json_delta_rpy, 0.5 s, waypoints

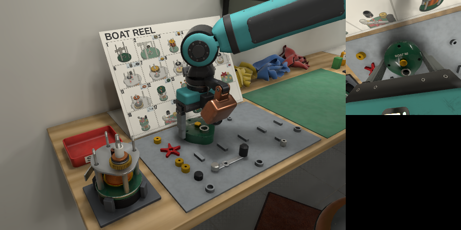R 698 65 23, 0 0 -100, -66 -76 0, 91. Camera 579 667 409, 26 -83 -49, -96 -29 -2

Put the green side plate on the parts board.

{"arm": {"position": {"x": 0.7, "y": 0.3, "z": -0.6}, "rotation": {"roll": 0.1, "pitch": -0.1, "yaw": 0.2}, "grip": 0.76}}
